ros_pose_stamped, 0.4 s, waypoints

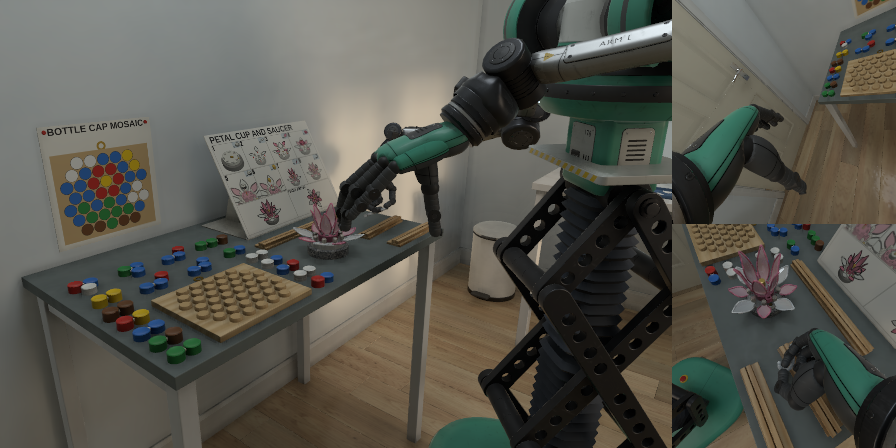R 324 -404 70, -33 44 -83, 94 5 -35, 0, tips 18 37 106, 19 54 108, 7 44 68, -10 41 60, -22 41 55. L 415 292 277, 14 1 -99, -99 -4 -14, 96, tips 15 12 123, 21 -106 124, 4 -106 125, -13 -107 122, -28 -104 102. Base. Camera 509 880 476, -4 -95 -32, -100 4 1
right_pose: {position: {x: 0.3237, y: -0.4035, z: 0.0700}, orientation: {x: -0.688, y: -0.666, z: -0.034, w: 0.286}}
right_gripper: {position: 0.0000}
right_thumb: {thumb_x: 0.0179, thumb_y: 0.0368, thumb_z: 0.1062}
right_index: {index_x: 0.0194, index_y: 0.0541, index_z: 0.1078}
right_middle: {middle_x: 0.0066, middle_y: 0.0436, middle_z: 0.0677}
right_ring: {ring_x: -0.0097, ring_y: 0.0414, ring_z: 0.0604}
right_little: {little_x: -0.0217, little_y: 0.0408, little_z: 0.0548}
left_pose: {position: {x: 0.4153, y: 0.2924, z: 0.2765}, orientation: {x: -0.719, y: 0.691, z: -0.050, w: 0.052}}
left_gripper: {position: 0.0960}
left_thumb: {thumb_x: 0.0151, thumb_y: 0.0120, thumb_z: 0.1231}
left_index: {index_x: 0.0211, index_y: -0.1057, index_z: 0.1242}
left_middle: {middle_x: 0.0040, middle_y: -0.1062, middle_z: 0.1253}
left_ring: {ring_x: -0.0125, ring_y: -0.1069, ring_z: 0.1216}
left_little: {little_x: -0.0281, little_y: -0.1044, little_z: 0.1022}
base: {forward: 0.0000, left: 0.0000, turn_left: 0.000}

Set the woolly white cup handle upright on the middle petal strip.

right_pose: {position: {x: 0.3090, y: -0.4273, z: 0.0806}, orientation: {x: -0.768, y: -0.472, z: -0.115, w: 0.417}}
right_thumb: {thumb_x: 0.0179, thumb_y: 0.0382, thumb_z: 0.1057}
right_index: {index_x: 0.0198, index_y: 0.0514, index_z: 0.1061}
right_middle: {middle_x: 0.0066, middle_y: 0.0436, middle_z: 0.0672}
right_ring: {ring_x: -0.0099, ring_y: 0.0409, ring_z: 0.0600}
right_little: {little_x: -0.0214, little_y: 0.0407, little_z: 0.0549}
left_pose: {position: {x: 0.4151, y: 0.2925, z: 0.2766}, orientation: {x: -0.719, y: 0.691, z: -0.050, w: 0.052}}
